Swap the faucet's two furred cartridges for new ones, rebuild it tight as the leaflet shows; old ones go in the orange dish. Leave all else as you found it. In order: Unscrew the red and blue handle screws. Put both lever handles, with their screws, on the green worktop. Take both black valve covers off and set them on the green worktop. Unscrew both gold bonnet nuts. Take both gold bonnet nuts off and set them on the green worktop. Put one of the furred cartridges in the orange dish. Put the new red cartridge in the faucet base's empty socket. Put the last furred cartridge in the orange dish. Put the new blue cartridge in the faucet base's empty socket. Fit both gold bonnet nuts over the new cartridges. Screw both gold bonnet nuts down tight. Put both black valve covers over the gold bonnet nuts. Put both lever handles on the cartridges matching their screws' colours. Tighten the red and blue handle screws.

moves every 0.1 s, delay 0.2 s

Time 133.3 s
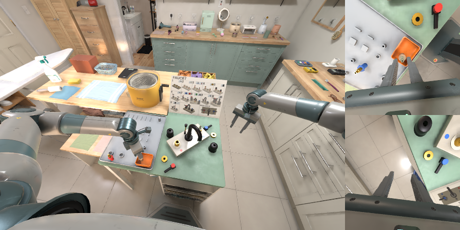C549 R605669365500600500427500569054e638569292 L452673324500600500554500416028e369586313 E510548

L445493500
L435496499
L428498499
L426500500
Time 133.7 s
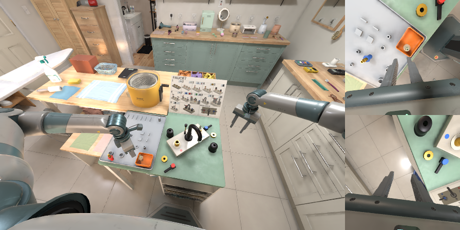C549 R605669365500600500427500569054e638569292 L438670324500600500554500416028e357579301 E510548

L432503500
L442507500
L458509500
L472509499
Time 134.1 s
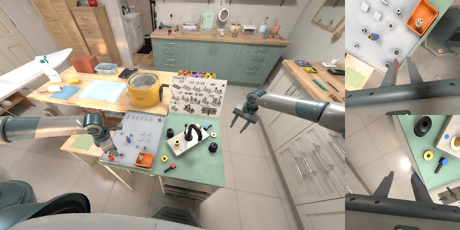C549 R605669365500600500427500569054e638569292 L413671325501600499554499416028e345569285 E510548

L485506499
hold
hold
hold
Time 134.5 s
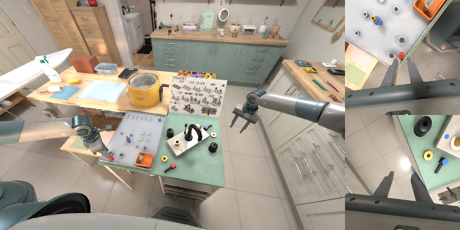C549 R605669365500600500427500569054e638569292 L405673325501600499554499416028e343567281 E510548

hold
hold
hold
L502499499
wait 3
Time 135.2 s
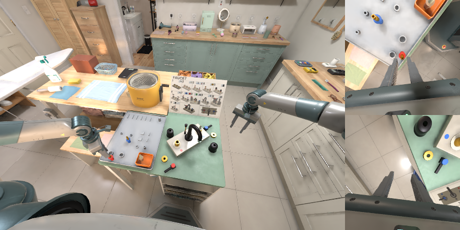C549 R605669365500600500427500569054e638569292 L405674325500600500554499416028e343568281 E510548

L502510501500506500500
L503520502500510500500e506507513
L503521502500510500500e507508514
L502513501e505506509
